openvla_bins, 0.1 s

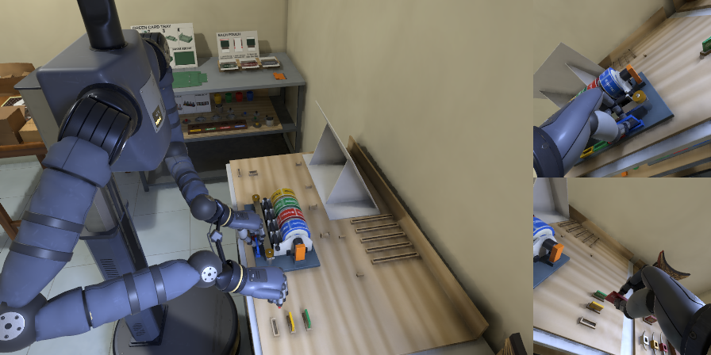R 25 281 810, 27 72 64, 95 -30 -7, 0, tips 16 39 124, 17 55 125, 7 45 63, -10 43 56, -22 42 51. L -32 204 1067, 22 74 64, -95 31 -3, 0, tips 15 -38 123, 16 -55 124, 7 -45 63, -10 -42 56, -22 -42 51. Base. Camera 891, -1 -79 -62

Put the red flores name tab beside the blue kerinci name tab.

128 128 128 128 128 128 0 128 128 128 128 128 128 128 128 128 128 128 128 128 128 128 128 128 128 128 128 128 0 128 128 128 128 128 128 128 128 128 128 128 128 128 128 128 128 128 128
